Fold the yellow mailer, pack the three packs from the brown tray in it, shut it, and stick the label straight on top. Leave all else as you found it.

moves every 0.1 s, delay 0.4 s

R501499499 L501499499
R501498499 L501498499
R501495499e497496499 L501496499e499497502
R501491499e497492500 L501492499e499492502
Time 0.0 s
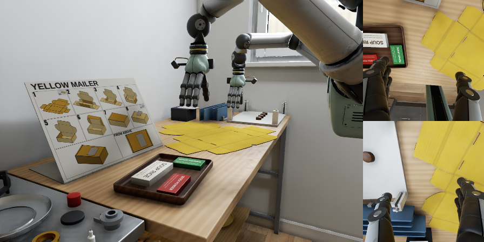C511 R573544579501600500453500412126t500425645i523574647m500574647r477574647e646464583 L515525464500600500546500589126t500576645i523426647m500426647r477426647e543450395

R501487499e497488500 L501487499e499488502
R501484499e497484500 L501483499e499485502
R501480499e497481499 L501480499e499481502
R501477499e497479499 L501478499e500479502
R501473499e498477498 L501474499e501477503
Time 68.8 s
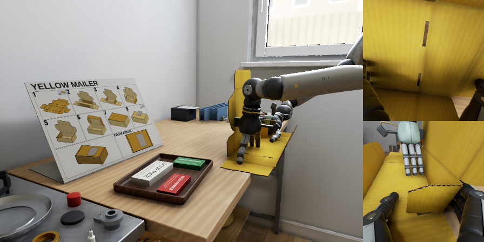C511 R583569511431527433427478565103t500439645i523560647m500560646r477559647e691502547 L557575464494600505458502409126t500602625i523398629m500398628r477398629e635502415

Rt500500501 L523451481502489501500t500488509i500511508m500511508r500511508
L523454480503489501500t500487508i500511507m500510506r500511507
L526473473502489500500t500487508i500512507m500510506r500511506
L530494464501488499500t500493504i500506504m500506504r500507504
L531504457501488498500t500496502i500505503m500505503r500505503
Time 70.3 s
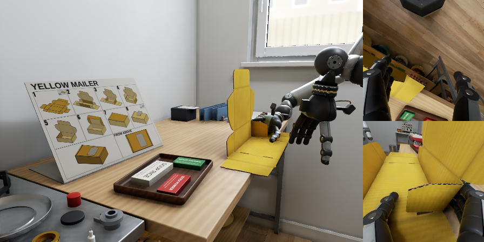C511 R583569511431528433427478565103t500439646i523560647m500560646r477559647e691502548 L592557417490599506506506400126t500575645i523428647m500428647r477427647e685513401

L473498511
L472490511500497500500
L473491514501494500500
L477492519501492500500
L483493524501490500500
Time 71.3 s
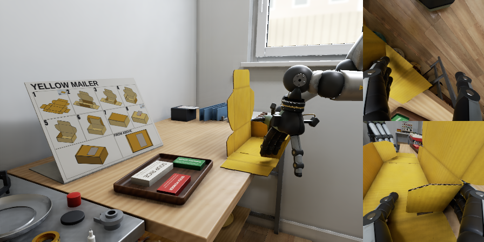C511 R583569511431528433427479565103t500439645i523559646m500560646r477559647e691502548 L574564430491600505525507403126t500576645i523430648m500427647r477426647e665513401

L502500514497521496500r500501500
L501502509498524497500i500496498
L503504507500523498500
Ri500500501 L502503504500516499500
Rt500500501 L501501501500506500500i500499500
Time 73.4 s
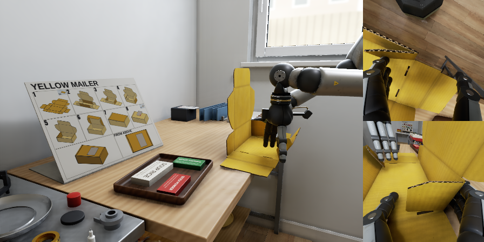C511 R583569511432528433427479565103t500439645i523559647m500560646r477559647e691502548 L577563445500600500487500401126t500576645i523426647m500426647r477426647e657511406

Rt500500501
Rt500500501 L496496499
Rt500500499 L485482500502499503500
Rt500500499 L476468500504497506500
Rt500500499 L476461498505497508500i500499500
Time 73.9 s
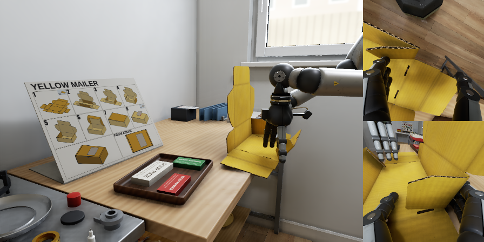C511 R583569511431528433427479565103t500439645i523559647m500560646r477559647e691502548 L577564445500600500487500401126t500576645i523427647m500426647r477426647e657511406

Rt500500501 L478465491504495505500
Ri500500499 L477487475502485495500
Ri500500499 L474507460500476485500
Ri500501500 L473516453498472480500
Rt500500501 L473516459499471481500
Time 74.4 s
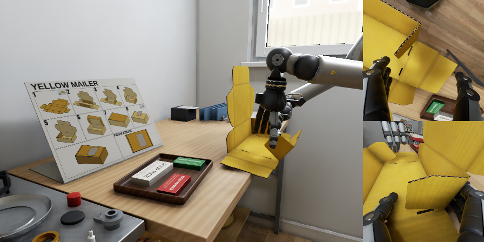C511 R583569511431528433427479565103t500439644i523559647m500560646r477559647e691502547 L566548444491599506492505400126t500576645i523426647m500426647r477426647e653510409

L474514482503470485500
Ri500499500 L476513502506469489500
L477513510506468491500
Rt500501501 L477513514505470492500
L477510521503477496500
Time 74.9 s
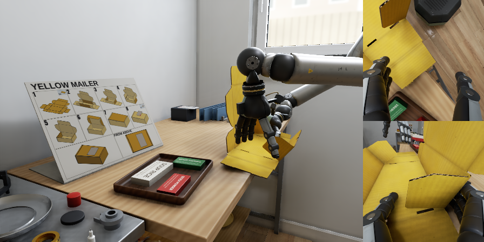C511 R583569511432528433427479565104t500438645i523561646m500560646r477559647e692502548 L553555425519598510544501410126t500576645i523426647m500426647r477426647e631501410

Ri500499501 L481509527502483499500
L490510528500488500500
L500511525499493501500
L508513522498497502500
L515512515498501502500
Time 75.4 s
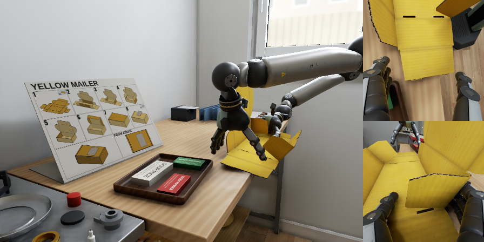C511 R583569511432528433427479565103t500439645i523560646m500560646r477559647e692502548 L541561436521593529581500441126t500576645i523426647m500426647r477426647e617489416

Ri500498500 L520506499498506502500
L522500486498510502500
L521498482497513503500
L519498485497515503500
Ri500501500 L514499490496519503500
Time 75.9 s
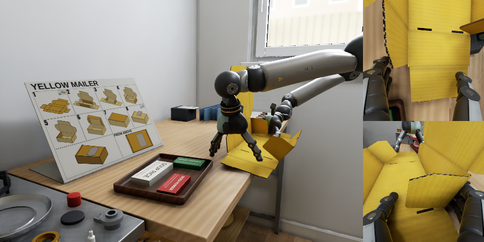C511 R583569511432528433427479565104t500438645i523560647m500560646r477559647e692502548 L546566445518595526583500444126t500576645i523426647m500426647r477426647e623493420

L509500495495523505500
L505502500496523509500i500501500
L503503503498522513500r500504502
L502503504499521515500r500502501
Rt500502500 L502503506499521514500
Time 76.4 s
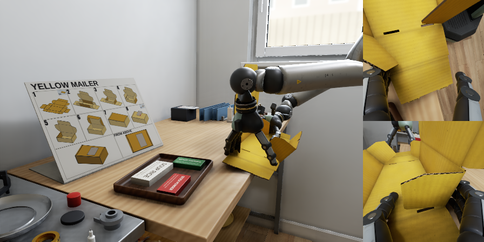C511 R583569511432528432427479565103t500439645i523559647m500560646r477559647e692502548 L555565438516598514561501421126t500576645i523425647m500426647r477423645e633501415

L503502510499521512500
L506501516498522511500
L509500521498521509500
L511499524498519507500
L510499526499515505500
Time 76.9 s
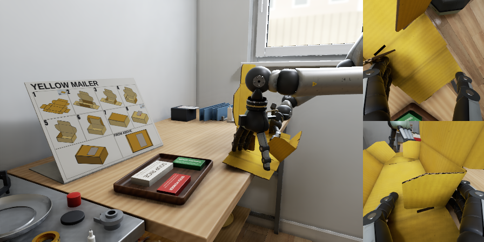C511 R583569511432528433427479565103t500439645i523559647m500560646r477559647e692502548 L556566441495600508523509403126t500576645i523427647m500426647r477426647e645507410

L506500528500512503500r500499500
L497502529500508501500i500499500r500495498
L491502525499505499500r500494498
Rt500501501 L493500514r500495498
Ri500498500 L497499504500500500500r500493497
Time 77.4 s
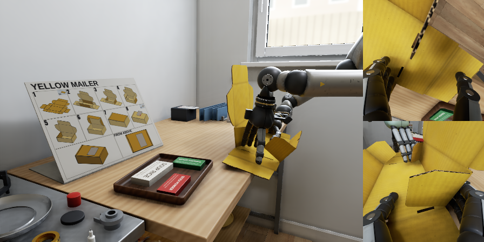C511 R583569511432528433427479565103t500439645i523560647m500560646r477559647e691502548 L561565454485599508490507401126t500576645i523427647m500426647r477430648e649509409

Lr500493497
Rt500500501 L499500499r500492496
Lr500492496
Rt500499501i500498501 Lr500492496
Lr500492497
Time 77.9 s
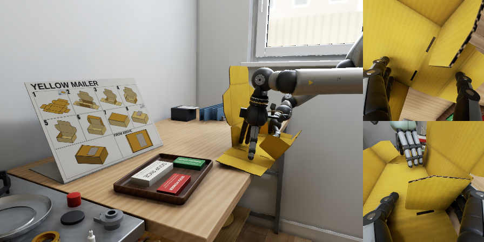C511 R583569511431527433427479566102t500440645i523560646m500560646r477559647e692502547 L559566461486599508485506401126t500576645i523426647m500426647r477429648e644507412

Ri500498501 Lr500491497
Rt500498500
hold
Ri500497500 Lr500491496
L502503500497501502500e502501497
Rt500498500 L506507499495503504500
L506511499496502503500
R502512499t500498500 L503512498498500501500
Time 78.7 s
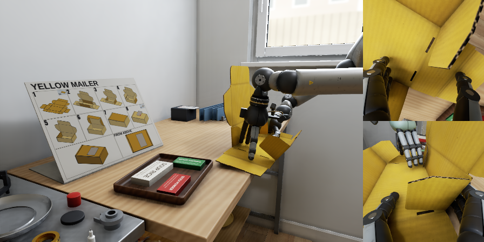C511 R583569511431527433427479566102t500440645i523560647m500560646r477559647e691502548 L559566461487599508485506401126t500576645i523426647m500426647r477427647e644507412

R502507499t500497500 L501509498r500499500
R502501499i500500501 Lr500502501
R502500499 Li500504501r500504502
Rt500496499 Lr500505502
R502501499 L502505499i500505502r500505502
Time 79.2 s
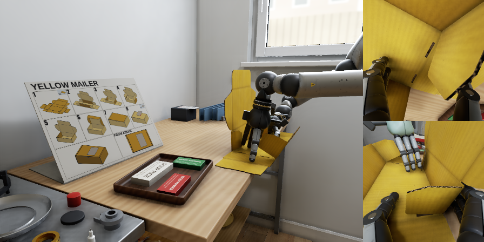C511 R583569511431528433428479566102t500440645i523558646m500560646r477559647e692502548 L560569461483598504482501402126t500575645i523423646m500426647r477419643e645508409

Ri500499500 Lr500504502
Li500506503r500504502
Lr500503501
Rt500496499 Li500507503
Lt500499501
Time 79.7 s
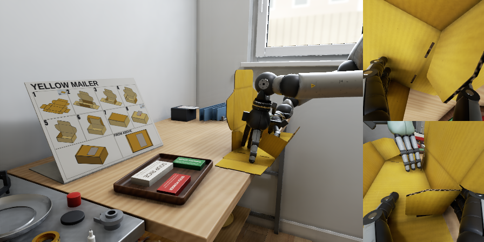C511 R583568511430529435429475565103t500439645i523559647m500560646r477559647e695503547 L560569461484599505481502402126t500576645i523423645m500426647r477424646e646508409

Li500508503
Rt500497499i500501500m500499500 Lr500499500
R501499499t500503500m500495500r500497500 Li500509504
R501496500t500504500r500496500 Lr500498499
R500493500503503502500t500504500m500495500r500496500
R498493500504506503500i500501500m500497500r500496500 Lt500499500i500510504r500498499
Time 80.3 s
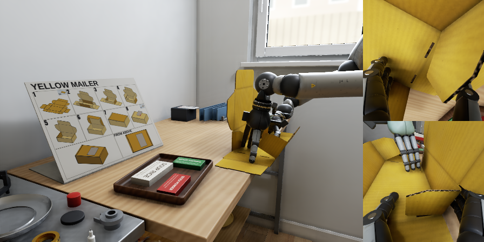C511 R583568511430529435429475565103t500439645i523559647m500560646r477559647e695503547 L560569461484599505482502402126t500576645i523424646m500426647r477428647e646508409

R499496499503506503500t500503500
Li500511504
R500499500t500507500i500496500m500495500r500496500 Li500512504
Rt500521500i500488501m500487500r500489500 Lr500498499
Rt500531498i500483501m500482500r500484500 Li500512504
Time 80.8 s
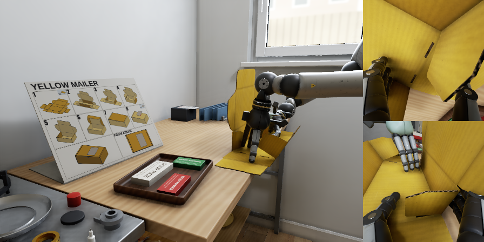C511 R583566511426530440433471568093t500443645i523560647m500554646r477554647e701505546 L560569461484599505481502402126t500575645i523423646m500426647r477427647e646508410

Rt500493500i500500499m500504500r500503500 Li500513504
Rt500486500i500502499
R500500497m500513500
R500504498t500492499i500502499m500505500 Li500513505
R500509499
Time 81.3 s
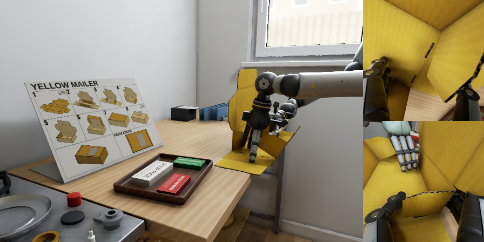C511 R583566512425529441434470569059t500464645i523549648m500541647r477542647e701505545 L561569461484599506481503402126t500575645i523424646m500426647r477426646e646508410

R500512499i500501499 Li500513505r500499500
R501514499 Li500513505
R501515499t500498500 Li500513504
R501515500i500499500 Lt500501500i500513504
Rt500496500 Lt500501500
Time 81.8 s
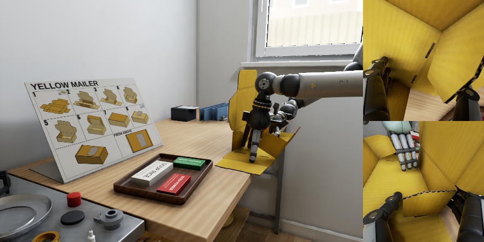C511 R582568512425528440434470569089t500447645i523554646m500553647r477552647e699505545 L561569461484599505482502402126t500576645i523425646m500426647r477426646e646508410

Ri500498501
R501514500t500495500 Lt500499500
Rt500495500i500497501 Lt500499500
Rt500494500
Li500514504r500501500
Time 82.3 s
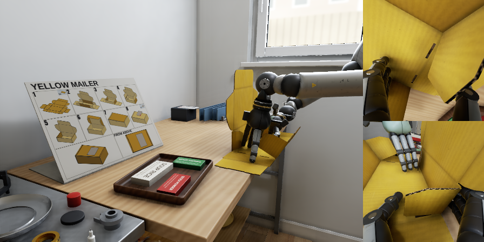C511 R583569511426527439433473569087t500448645i523555646m500553647r477552647e697504545 L561569461483598505482502402126t500576645i523426647m500426647r477425646e646508410

Rt500493500
R501515499 Le494499493
Rt500493500i500498501 Le491498490
Rt500493500 Lr500499500
Le490498490
Rt500493500i500498500 Le487497489
Rt500492500 Le486496490
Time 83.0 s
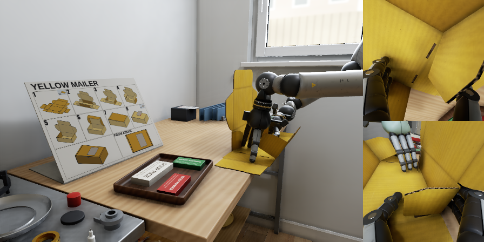C511 R582569512426527439433474570089t500447645i523553647m500553647r477552647e696504545 L561569462483598505482502402126t500576645i523426646m500426647r477427647e645507409

L500501495498500500500t500498500i500508502m500502500r500502500
L498484492502501500500t500494500i500508501m500506500r500506500
L497466489505501501500t500491500i500509500m500509500r500509500
L499458488505500502500t500490500i500507499m500510500r500509500
R503514498 L504458488503497502500t500490499i500508499m500510499r500509499
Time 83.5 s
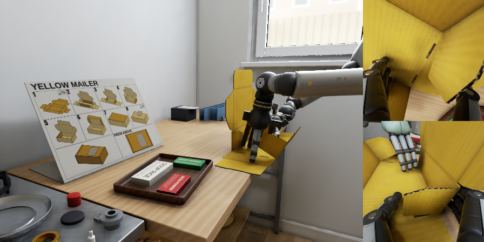C511 R582568512426527439433474570089t500446645i523552647m500553647r477552647e696504545 L561569461483598505482502402126t500575645i523428647m500427647r477427647e641506406

Rt500493499 L507459488502495501500i500503499m500503499r500503499
Ri500500499 L508465483502497502500t500497500i500503500m500503500r500503500
L509486466502505506500t500501500i500501500m500502500r500502500
L510505451501512510500t500499500
Ri500500501 L510513443501515512500t500493501i500505500m500504500r500504500e533507491
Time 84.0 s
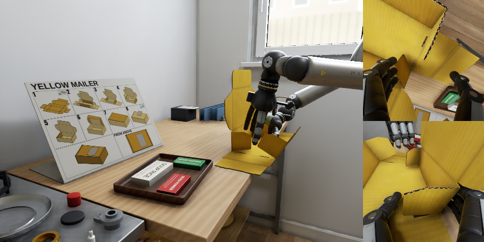C511 R582568512426527439433474570090t500446645i523552647m500553647r477552647e696504545 L562548456480597513484510402103t500561645i523442647m500441647r477441647e651509413

Ri500500501 L508514445501515513500t500500499i500500499m500501500r500500499
Ri500500501 L507520450502513513500t500500499i500499500m500499500r500499500
R503515498 L506529454503512514500t500501499i500498500m500499500r500499500
L505538460505510516500e538503440
Rt500493500 L502545465507507517500e537498449
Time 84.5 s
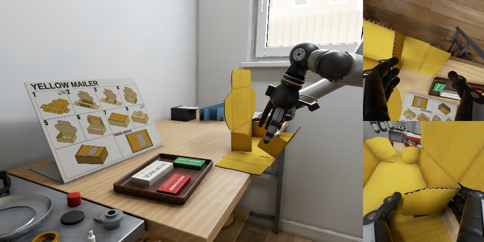C511 R582568512426527439433474570090t500446645i523553647m500553647r477552647e696504545 L567548432466592521463508407097t500558645i523445647m500444647r477444647e667512411

L497549471509506518500e525496466
Ri500498500 L493551477512504517500e507497480
L490549486515502514500e489499486
L487547493516502512500e474499480
Rt500492500 L483533500511501508500e470499484
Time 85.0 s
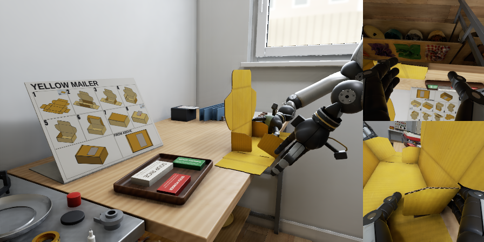C511 R582568512426527439433474570089t500446645i523554647m500553647r477552647e696504545 L568568412446575538446503416099t500559645i523442646m500443647r477442646e683513388

L480514508
L477505514
Rt500491499 L478502514
L484492511501501498500
L492479505504502496500
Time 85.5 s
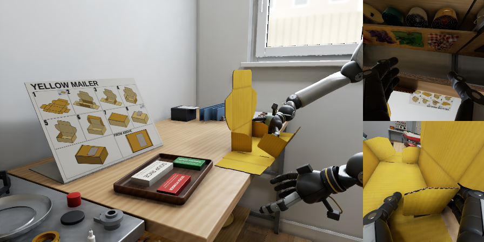C511 R582568512426527439433474570089t500446645i523553647m500553647r477552647e696504545 L560586410436555553442510419099t500559645i523442646m500443647r477442647e672512381

L498472501506503495500
L499471502507504494500
L502472507506504491500e491498495
Ri500498500 L505471512506504487500e491499500
L508473516506501484500t500500501e491499502
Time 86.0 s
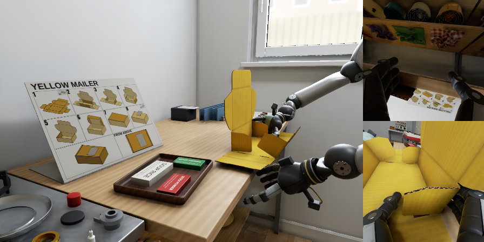C511 R582568512426527439433474570090t500445645i523553647m500553647r477552647e696504545 L554579415440555558441517421099t500559645i523442646m500443647r477442647e666512381

L509475516506497482500e493500504
Ri500499500 L510479516507490479500e498502512
L510483515507482475500
L511485515507477473500r500498500
L510486514507477473500e501501511
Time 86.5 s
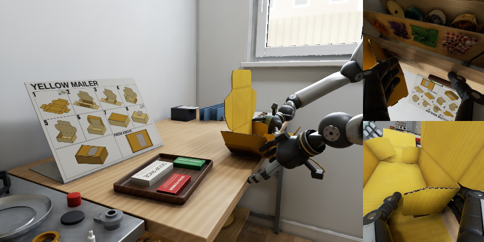C511 R582568512426527439433474570090t500445645i523552646m500553647r477552647e696504545 L558564421455561565446540426099t500560645i523442646m500443647r477444647e662511380

L506492509505484482500r500499500e498500500
hold
L500501500i500498500
Ri500500501
L500500500i500497500
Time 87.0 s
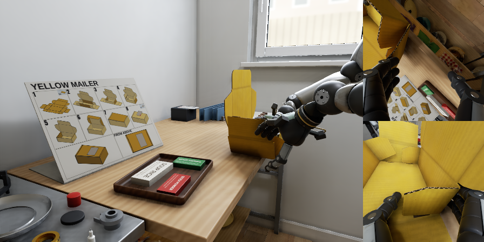C511 R582568512426527439433474570090t500445645i523552646m500553647r477552647e696504545 L563557428462572558497562422099t500559645i523444647m500443647r477442647e663512387

hold
Ri500499500 L502499502500496497500
L506497507501487491500i500498499
L509495512502480486500
L511493513503477484500
L511493513502477484500r500501500e509501529
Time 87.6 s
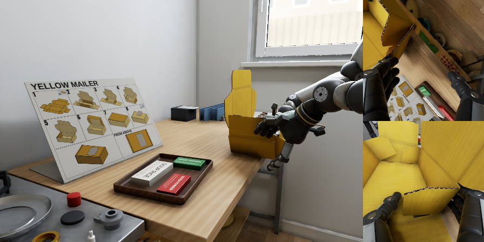C511 R582568512426527439433474570090t500445645i523553647m500553647r477552647e696504545 L564557428462572558501563422099t500559645i523443647m500443647r477442647e664512387

L511494512502477484500e506499532
L511494512502476483500e504498534
Ri500499499 L511494513502476483500
L509495512502478487500e505498521
L506498508501481495500e523502488
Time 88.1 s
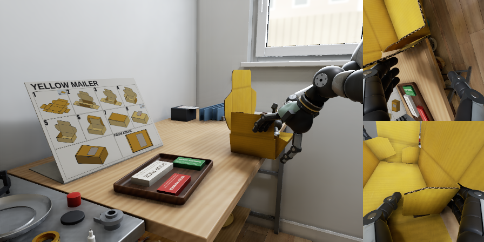C511 R582568512426527439433474570090t500445645i523553647m500553647r477552647e696504545 L570553434463581545549559436099t500559645i523442646m500443647r477442647e669513402

L505500506501483501500i500499500
L506500505501484504500i500500501
L505499505500485505500i500501500
Ri500499501 L505500505500485505500i500501500
L505501506500485505500
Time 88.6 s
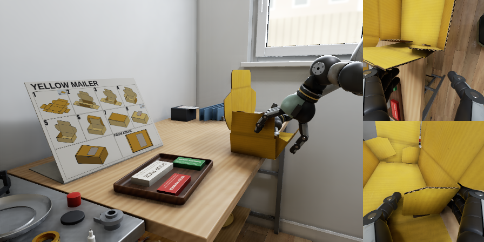C511 R582568512426527439433474570090t500445645i523553646m500553647r477552647e696504545 L574551440461586533579550464099t500559645i523442646m500443647r477443647e678513403

Ri500499501 L506501507500486506500
L507501510500487506500
L508500512500488505500
L504501512499492504500
L495501512499499501500
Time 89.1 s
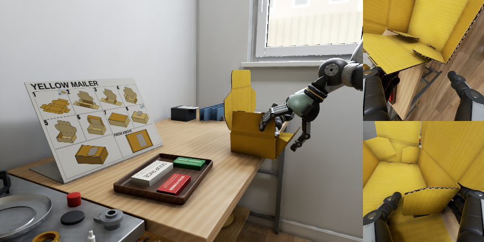C511 R582568512426527439433474570090t500445645i523553647m500553647r477552647e696504545 L577551443446582521582557488099t500559645i523442647m500443647r477443647e675510372

Rt500493500 L488501514499505499500i500501500
L486501515499508498500
L485500515499509497500
L487501516498510496500t500499499
Rt500492499i500498500 L491502518497513494500
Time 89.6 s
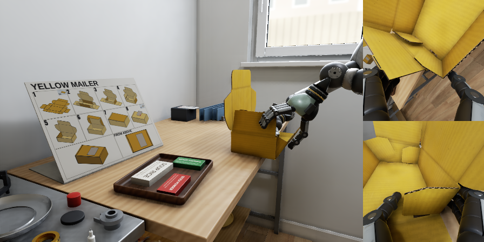C511 R582568512426527439433474570090t500445645i523553647m500553647r477552647e696504545 L577551451441579515580560494099t500559645i523442646m500443647r477443647e661508369

L494503520494517491500
L499504521492517488500
L502505522491516488500
L504507521490514488500t500495501
L504509520489512486500i500502501
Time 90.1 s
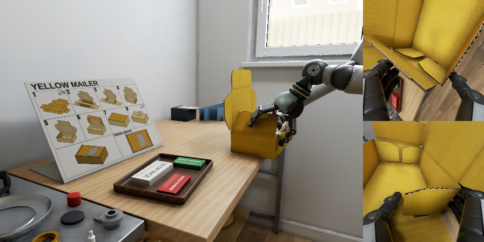C511 R582568512426527439433474570089t500446645i523553646m500553647r477552647e696504545 L572552459454586522582551473101t500562644i523442646m500443647r477443647e665512387

L503510518488511485500t500494502
L503511516488510484500
Ri500498501 L501513510489510485500t500495501
L496514499492510489500t500495501
L492515489494511492500t500494501i500499500
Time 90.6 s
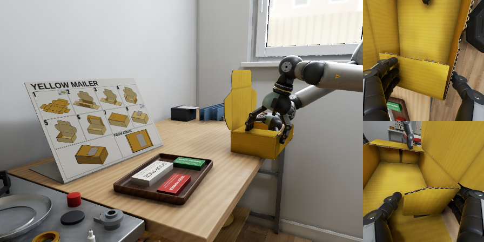C511 R582568512425527439433474570089t500446645i523553646m500553647r477552647e696504545 L575555469481597513580523445100t500561644i523443647m500443647r477441646e656511408

Ri500499500 L489514483496512495500r500503501
L492511479499515499500t500494501r500504501
L500508473502522504500
L504506472503528506500t500494501r500505501
Ri500500499 L500505475502531507500t500499500r500506501
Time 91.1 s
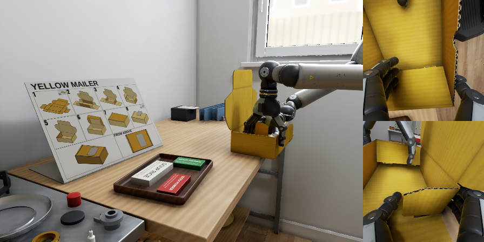C511 R582568512425527439433474570089t500446645i523552647m500553647r477552647e696504545 L574562469500600500569500427100t500560645i523443647m500443647r477440646e646506417

L491503481500530506500t500503500
Ri500501500 L484501486499530506500t500504499r500507501
L480500489499531505500
L478501491499531505500r500507501
L477502493498530506500r500507501
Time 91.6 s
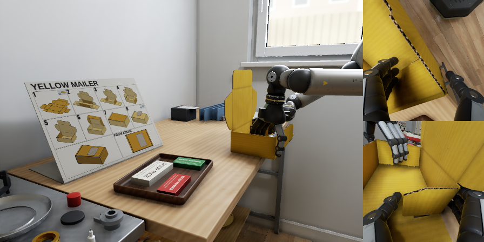C511 R582568512425527439433474570089t500446645i523552646m500553647r477552647e696504545 L573565458490599506524508403096t500556646i523442647m500443647r477440646e652510408

L478504494497531506500
L480505494497527505500
L482504492498520504500
L484503489499513503500
L486503485499505501500i500503500
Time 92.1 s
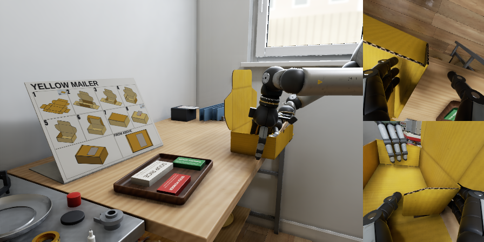C511 R582568512426527439433474570089t500446645i523553647m500553647r477552647e696504545 L562565455484598510465504407099t500559645i523442647m500443647r477443647e643507403

L488502484499500501500i500508501m500506501r500509501
L492500486500499502500i500511502m500509502
R506516502 L494497488503498508500i500514502m500512502r500514502
L495493490509498518500i500517502m500513502r500515502
L496487491514498525500i500519502m500515502r500516502
